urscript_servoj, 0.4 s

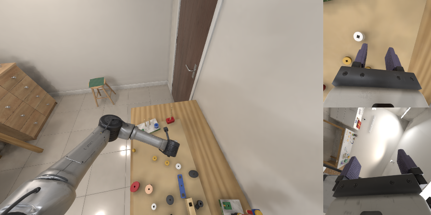R joints 139 6 9 103 143 -54 102, -157 -241 988, -85 49 -20, -41 -35 84, 94. L joints 61 25 -101 97 -146 82 115, 494 106 100, 40 22 -89, 49 -87 0, 47. Torso joints 489. Base. Head 25 51. Camera 229 32 832, 57 27 -78, 43 -90 0
servoj([2.4229, 0.1131, 0.1533, 1.7917, 2.5025, -0.9364, 1.7837]) # right
rq_move(0) # right
servoj([1.0687, 0.4283, -1.7715, 1.6914, -2.5482, 1.4340, 2.0099]) # left
rq_move(128) # left
set_torso([0.489])
set_base([0.000, 0.000, 0.0000])
set_head([0.4410, 0.8913])

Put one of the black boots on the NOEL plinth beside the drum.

servoj([1.0525, 0.3036, -1.8163, 1.7543, -2.5496, 1.4510, 1.9600]) # left
